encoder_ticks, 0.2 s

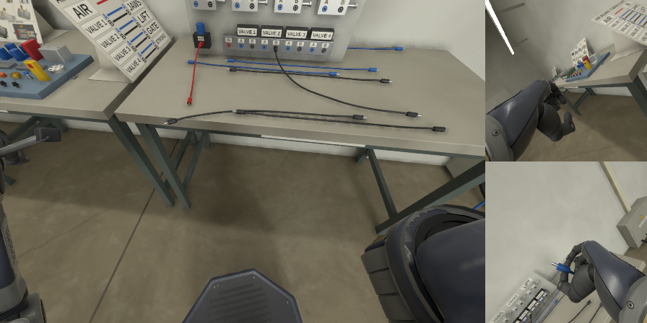R joints 96 93 0 60 74 -91 58, 267 -676 1266, 94 30 -17, 30 -95 0, 3, tips 20 34 106, 20 57 107, 6 45 63, -10 43 55, -22 42 51. L joints 63 46 -45 126 4 -90 31, 480 413 944, 47 33 -82, -67 -47 -57, 9, tips 18 -30 106, 18 -64 108, 7 -43 75, -10 -40 66, -22 -39 60. Torso joints 397. Base. Head -12 52. Camera 105 -17 1251, 60 -13 -79, -21 -98 0
3143,3105,2045,2727,2894,1016,2703,3,20,34,106,20,57,107,6,45,63,-10,43,55,-22,42,51,2769,2567,1536,3477,2091,1024,2400,9,18,-30,106,18,-64,108,7,-43,75,-10,-40,66,-22,-39,60,397,0,0,2048,1913,2639

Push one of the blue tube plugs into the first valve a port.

3144,3109,2045,2724,2895,1015,2703,0,20,43,102,21,48,102,6,45,63,-10,43,55,-22,42,50,2767,2571,1538,3476,2094,1022,2401,9,18,-30,106,18,-64,108,7,-43,75,-10,-40,66,-21,-38,59,397,0,0,2048,1915,2639
